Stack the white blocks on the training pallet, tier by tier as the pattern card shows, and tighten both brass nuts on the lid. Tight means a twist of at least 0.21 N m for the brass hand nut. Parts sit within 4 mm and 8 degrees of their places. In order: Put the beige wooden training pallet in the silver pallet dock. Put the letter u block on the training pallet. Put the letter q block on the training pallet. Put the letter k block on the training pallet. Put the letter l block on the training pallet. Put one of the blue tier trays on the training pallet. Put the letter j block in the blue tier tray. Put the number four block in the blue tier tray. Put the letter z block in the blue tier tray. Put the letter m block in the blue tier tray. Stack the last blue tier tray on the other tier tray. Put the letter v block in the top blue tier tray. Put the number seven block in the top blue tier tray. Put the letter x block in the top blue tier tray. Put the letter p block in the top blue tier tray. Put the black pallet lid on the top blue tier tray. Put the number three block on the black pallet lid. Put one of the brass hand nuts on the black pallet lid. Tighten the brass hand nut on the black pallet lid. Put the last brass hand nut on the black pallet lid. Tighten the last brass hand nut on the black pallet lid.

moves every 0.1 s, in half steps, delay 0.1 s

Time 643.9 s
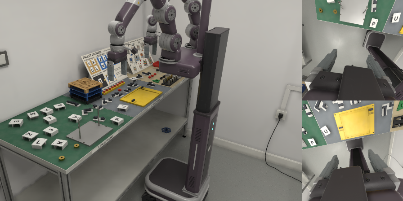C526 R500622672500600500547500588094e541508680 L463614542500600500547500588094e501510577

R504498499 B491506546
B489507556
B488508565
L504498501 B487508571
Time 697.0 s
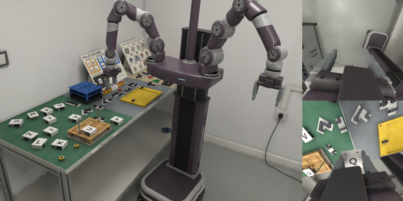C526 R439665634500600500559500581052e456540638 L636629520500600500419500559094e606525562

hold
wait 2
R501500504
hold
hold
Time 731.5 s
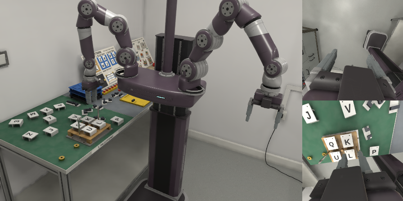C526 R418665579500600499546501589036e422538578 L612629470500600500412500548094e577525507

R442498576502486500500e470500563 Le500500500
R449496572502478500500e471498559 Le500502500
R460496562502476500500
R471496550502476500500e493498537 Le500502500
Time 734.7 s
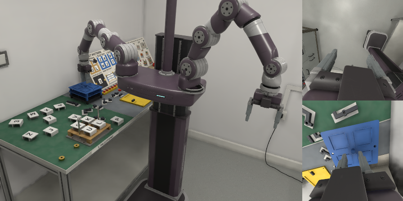C526 R387676679501600499418501557036e419571639 L612629470500600500412500548094e577525507

hold
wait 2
R500498494
hold
hold
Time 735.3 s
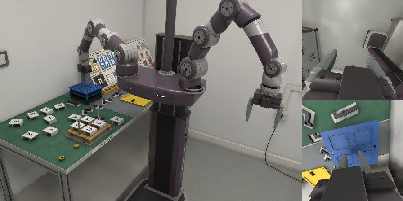C526 R386676678500600500418500557036e419571639 L612629470500600500412500548094e577525507

hold
R500500498
R500502498
R499506498500498500500
R498510500
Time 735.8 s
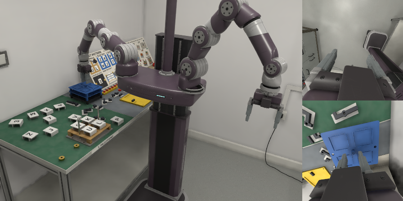C526 R386676678500600500418501557036e419571639 L612629470500600500412500548094e577525507

R498514500
R499516498500498500500
R499518498
R498518500
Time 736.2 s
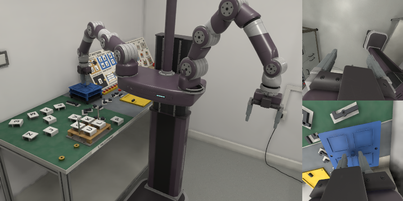C526 R386679678501600499417501556036e418574640 L612629470500600500412500548094e577525507

R498514500
R499512498
R500508498
R500504498
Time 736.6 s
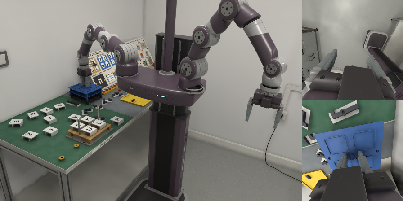C526 R386683678501600499417501556036e417577640 L612629470500600500412500548094e577525507

hold
hold
R500498498500500500464
hold
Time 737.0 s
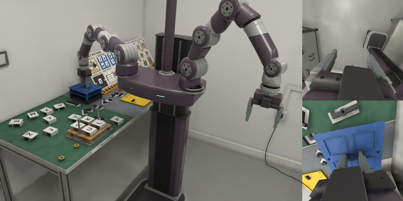C526 R386684678500600499417501556036e417578640 L612629470500600500412500548094e577525507

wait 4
R500496498
R500494498
R500490498
R500486498
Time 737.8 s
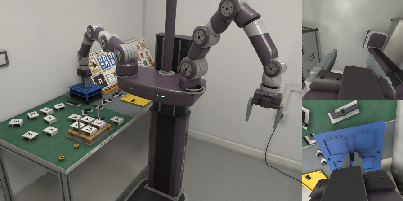C526 R386683678501600499417501556014e417578640 L612629470500600500412500548094e577525507

R500478498
R500472498
R500462498
R501450496
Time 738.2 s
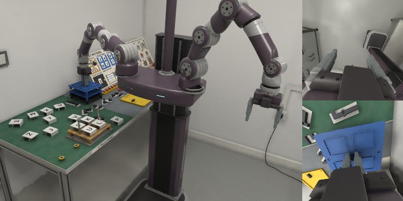C526 R386680678500600499417501556014e418575640 L612629470500600500412500548094e577525507

R502438482500500500500
R502432466
R504442441500504500500
R505460421498510500500
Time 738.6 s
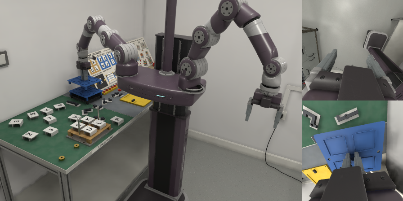C526 R386666674500600500417500556014e419559634 L612629470500600500412500548094e577525507

R508476411499518498500
R508486411499526498500
R508494418498530500500
R508494428498530500500
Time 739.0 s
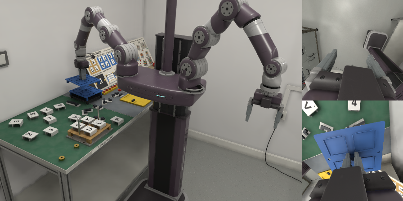C526 R387662658500600500425500566014e419551627 L612629470500600500412500548094e577525507

R507494432498532500500
R506494434500532500500
R508494434500532500500
R508492434498532500500
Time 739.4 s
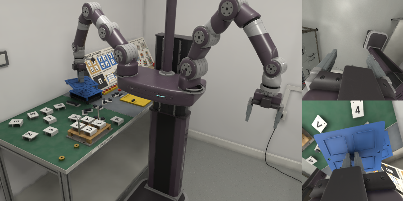C526 R388661641500600500445500584014e417544618 L612629470500600500412500548094e577525507

R508492434498532500500
R508494434498532500500
R506496435500532500500
R506496435498532500500
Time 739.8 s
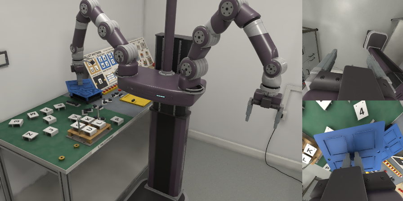C526 R390660628500600500467500594014e416540610 L612629470500600500412500548094e577525507

R508494436498532500500
R508494436500530500500
R510494436500530500500
R512494435498532500500
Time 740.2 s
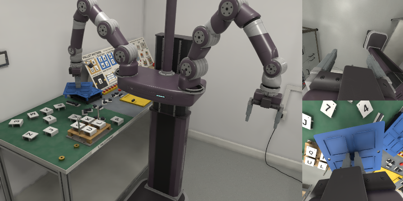C526 R391659616500600500487500599014e416538604 L612629470500600500412500548094e577525507

R514494436498532500500
R514496436498532500500
R516496438498530500500
R520496439498530500500
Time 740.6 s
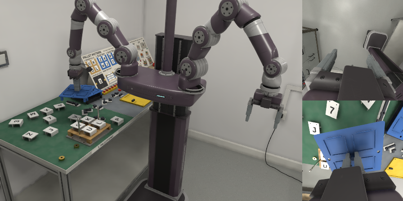C526 R393658602500600500511500599014e415535595 L612629470500600500412500548094e577525507

R521496439500532500500
R526494438500532500500
R534496432498530500500
R541498428498528500500e521494450 Le500498500
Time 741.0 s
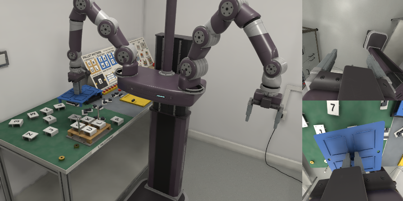C526 R398658589500600501534499594014e416533586 L612629470500600500412500548094e577525507

R548498425498520500500
R554498427498512500500
R553498431
R547502436
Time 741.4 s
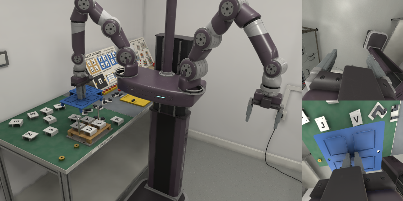C526 R408658573499600500549500587014e420532574 L612629469500600500412500548094e577525507

R536512445
R527522459
R514526479
R506526493
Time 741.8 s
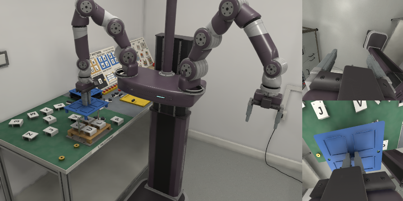C526 R416662561500600501549500587014e423535563 L612629469500600500412500548094e577525507

R500520500498500500500
R500514502
hold
hold
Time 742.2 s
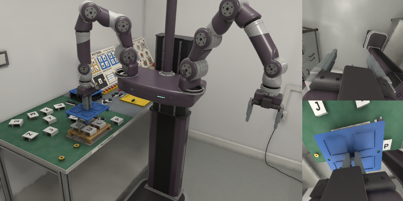C526 R417666560500600500549500587014e427540564 L612629470500600500412500548094e577525507

hold
hold
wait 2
R500500502
R499500504
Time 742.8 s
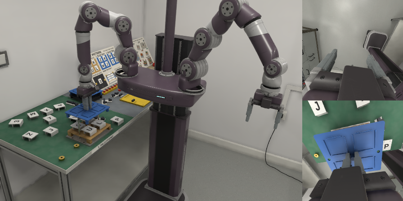C526 R417667560500600500549500587014e427540564 L612629469500600500412500548094e577525507

hold
hold
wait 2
R500500500
R502502500
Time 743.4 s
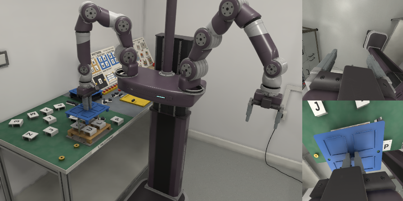C526 R417667560500600500549500587014e427540564 L612629469500600500412500548094e577525507

R501504502500498500500
R500504502
R502504500
R502502500
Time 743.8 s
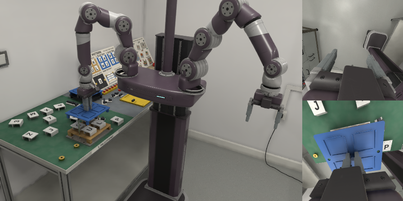C526 R418668560500600500549500587014e427542564 L612629469500600500412500548094e577525507

hold
hold
R501500502500498500500
hold
R500502500
